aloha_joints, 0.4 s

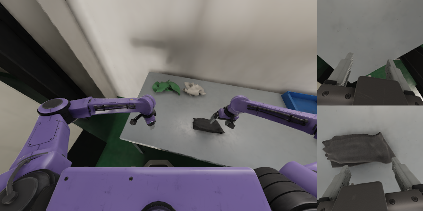R joints 133 75 17 113 -72 -68 59, 402 -393 903, -2 2 -100, -16 -99 -2, 89. L joints 75 34 85 115 -77 -100 53, 388 60 926, 0 0 -100, -87 -49 0, 70. Torso joints 840. Base. Head 0 57. Camera 120 0 1542, 54 0 -84, 0 -100 0
[1.302, 0.594, 1.480, 2.004, -1.339, -1.746, 0.919, 0.75, 2.314, 1.305, 0.305, 1.975, -1.254, -1.186, 1.029, 0.95, 0.840, 0.000, 0.000, 0.000, 0.000, 1.000]

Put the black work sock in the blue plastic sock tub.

[1.301, 0.595, 1.480, 2.003, -1.338, -1.745, 0.916, 0.75, 2.012, 1.030, 0.406, 1.900, -1.352, -0.894, 1.166, 0.95, 0.840, 0.000, 0.000, 0.000, 0.001, 1.000]
